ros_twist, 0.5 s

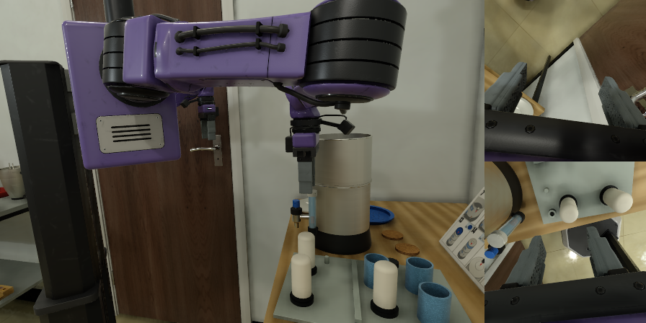R 412 -167 225, 1 0 -100, -66 -75 0, 54. L 325 385 313, 0 0 -100, 0 100 0, 94. Base. Camera 47 -699 398, 35 92 -17, 93 -37 -6

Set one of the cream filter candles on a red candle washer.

right_twist: {linear: {x: -0.002, y: -0.001, z: -0.113}, angular: {x: 0.00, y: 0.01, z: 0.02}}
right_gripper: {position: 0.054}
left_twist: {linear: {x: 0.000, y: 0.000, z: 0.000}, angular: {x: 0.00, y: 0.00, z: 0.00}}
left_gripper: {position: 0.094}
cmd_vel: {linear: {x: 0.000, y: 0.000}, angular: {z: 0.000}}
